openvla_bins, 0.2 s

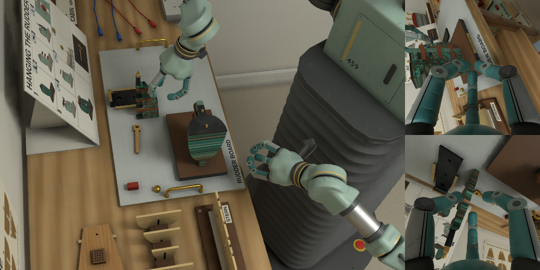R -108 -119 1407, -42 58 70, 21 81 -55, 38, tips 0 -27 146, 23 14 147, -23 14 147. L 135 55 1347, -60 -23 77, 73 25 64, 9, tips 0 12 146, 11 -6 147, -11 -6 147. Base. Camera 1215, 9 -57 -81

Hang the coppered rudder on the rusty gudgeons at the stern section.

117 137 138 128 128 128 58 128 128 128 128 128 128 128 129 128 128 128 128 128 128 128 16 128 128 128 128 128 128 128 128 128 128 128 128
